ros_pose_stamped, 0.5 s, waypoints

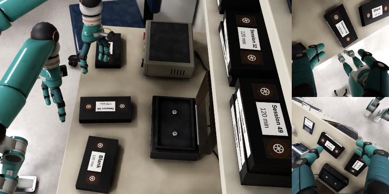R 423 -116 197, 6 -32 -95, -51 81 -30, 84, tips 0 -55 146, 12 47 147, -12 47 147. L 511 104 172, 5 -31 -95, -48 -84 25, 85, tips 0 55 146, 12 -47 147, -12 -47 147. Camera 671 -749 1081, 2 62 -79, 100 4 5
right_pose: {position: {x: 0.4228, y: -0.1156, z: 0.1973}, orientation: {x: 0.265, y: -0.950, z: 0.164, w: 0.016}}
right_gripper: {position: 0.0839}
right_thumb: {thumb_x: 0.0000, thumb_y: -0.0545, thumb_z: 0.1458}
right_index: {index_x: 0.0115, index_y: 0.0465, index_z: 0.1468}
right_middle: {middle_x: -0.0115, middle_y: 0.0465, middle_z: 0.1468}
left_pose: {position: {x: 0.5108, y: 0.1041, z: 0.1725}, orientation: {x: 0.957, y: -0.243, z: 0.061, w: 0.145}}
left_gripper: {position: 0.0849}
left_thumb: {thumb_x: 0.0000, thumb_y: 0.0546, thumb_z: 0.1460}
left_index: {index_x: 0.0115, index_y: -0.0474, index_z: 0.1469}
left_middle: {middle_x: -0.0115, middle_y: -0.0474, middle_z: 0.1469}

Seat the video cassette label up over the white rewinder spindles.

right_pose: {position: {x: 0.4505, y: -0.0358, z: 0.1208}, orientation: {x: 0.520, y: -0.793, z: 0.317, w: 0.027}}
right_gripper: {position: 0.0585}
right_thumb: {thumb_x: 0.0000, thumb_y: -0.0386, thumb_z: 0.1458}
right_index: {index_x: 0.0115, index_y: 0.0356, index_z: 0.1469}
right_middle: {middle_x: -0.0115, middle_y: 0.0356, middle_z: 0.1469}
left_pose: {position: {x: 0.5840, y: 0.0550, z: 0.1062}, orientation: {x: 0.820, y: -0.477, z: 0.128, w: 0.290}}
left_gripper: {position: 0.0589}
left_thumb: {thumb_x: 0.0000, thumb_y: 0.0387, thumb_z: 0.1460}
left_index: {index_x: 0.0115, index_y: -0.0361, index_z: 0.1469}
left_middle: {middle_x: -0.0115, middle_y: -0.0361, middle_z: 0.1469}
